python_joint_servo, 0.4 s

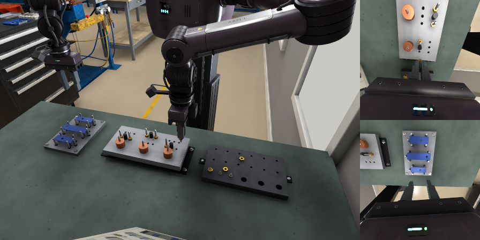R joints 119 62 -129 120 -72 5 124, 403 -284 183, 0 0 -100, 34 -94 0, 34. L joints 89 42 -108 120 -74 -10 90, 365 145 111, 0 0 -100, -97 -23 0, 5. Torso joints 838. Base. Camera 824 395 571, -69 -38 -61, -49 87 0
right.servo_j([2.078, 1.081, -2.254, 2.091, -1.260, 0.087, 2.169])
right.gripper.move(0.034)
left.servo_j([1.550, 0.737, -1.892, 2.093, -1.288, -0.180, 1.567])
left.gripper.move(0.005)
torso.move(0.838)
base.move(0.000, 0.000, 0.000)

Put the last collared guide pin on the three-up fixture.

right.servo_j([2.086, 1.083, -2.250, 2.094, -1.268, 0.094, 2.170])
left.servo_j([1.530, 0.669, -1.930, 2.030, -1.238, -0.199, 1.568])
left.gripper.move(0.000)
torso.move(0.835)
